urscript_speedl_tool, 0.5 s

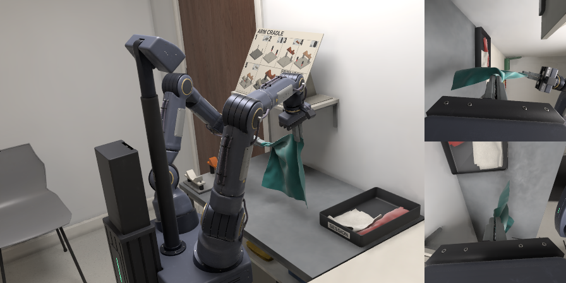R 239 598 1537, 12 95 29, -82 25 -51, 2. L 124 682 1724, 75 25 -62, 8 -95 -29, 2. Base. Camera 913, -4 35 93, 99 11 0

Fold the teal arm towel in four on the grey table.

speedl(in_tool([-0.001, -0.002, -0.007, 0.01, -0.01, 0.00]), a=5) # right
rq_move(252) # right
speedl(in_tool([-0.022, -0.039, 0.045, -0.03, -0.05, -0.66]), a=5) # left
rq_move(253) # left
set_base([0.000, 0.000, 0.000])
